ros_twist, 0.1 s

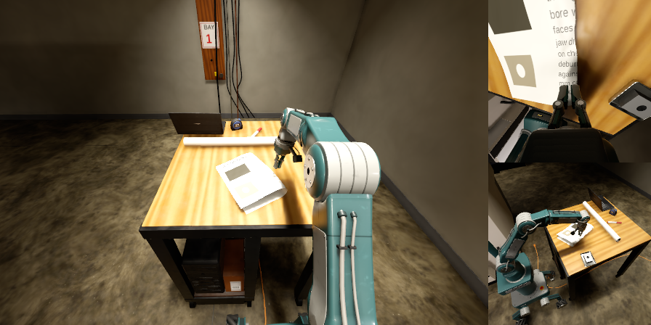R 604 5 95, -4 15 -99, 37 -92 -15, 4. Base. Head -1 39. Camera 28 153 579, 78 -2 -63, -2 -100 0

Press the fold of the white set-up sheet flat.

twist: {linear: {x: -0.100, y: 0.004, z: -0.003}, angular: {x: -0.46, y: -0.14, z: 0.32}}
gripper: {position: 0.000}
cmd_vel: {linear: {x: 0.000, y: 0.000}, angular: {z: 0.00}}
head: {pan: 0.00, tilt: 0.00}
